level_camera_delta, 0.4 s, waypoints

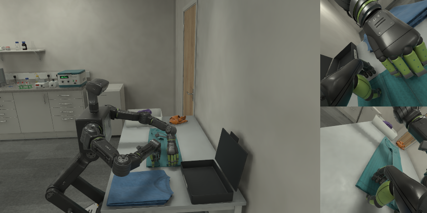R -65 826 1333, 0 100 2, -3 -2 100, 44, tips 15 17 124, 21 76 125, 4 76 125, -12 77 122, -27 79 109. L 54 826 1339, 0 100 -3, -3 3 100, 44, tips 15 -17 125, 21 -76 126, 4 -76 126, -12 -77 122, -28 -79 109. Base. Camera 852, -1 30 95, 100 2 0

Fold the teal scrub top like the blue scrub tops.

R497498502500500500501t500499500i500500500m500500500l500500500 L500500500500500500501t500500500m500500500r500500500l500500500 B500500500
